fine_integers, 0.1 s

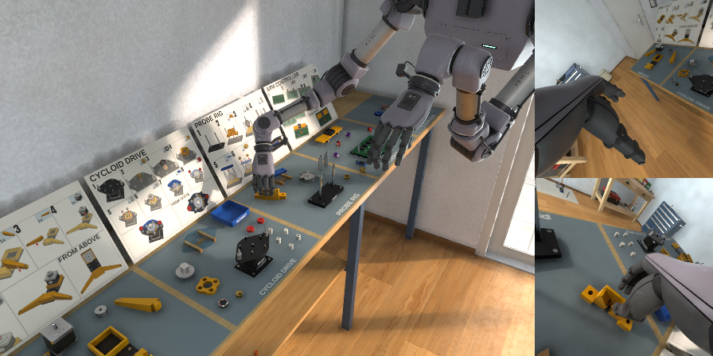R 419 -457 47, 0 0 -100, 61 79 0, 25, tips 15 27 124, 22 67 125, 5 67 125, -13 67 122, -33 68 109. L 509 96 453, 0 1 -100, -100 0 0, 96, tips 15 12 123, 26 -105 124, 5 -106 125, -16 -106 122, -40 -102 103. Base. Camera 1237 589 911, -52 -67 -52, -78 63 -3
41925,-45663,4686,-10182,-29697,-51,2481,1543,2697,12429,2226,6697,12511,500,6657,12533,-1258,6731,12180,-3253,6833,10938,50946,9606,45298,-22222,22151,54,9600,1501,1196,12309,2592,-10541,12444,500,-10617,12530,-1611,-10632,12169,-3972,-10201,10319,0,0,0

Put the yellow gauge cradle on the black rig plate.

41925,-45667,3986,-10180,-29705,-13,2431,1539,2748,12397,2210,6727,12499,500,6640,12536,-1293,6721,12184,-3268,6879,10931,50954,9606,45304,-22225,22155,50,9600,1500,1194,12310,2592,-10540,12445,500,-10616,12531,-1611,-10632,12169,-3972,-10201,10319,-16,-20,0
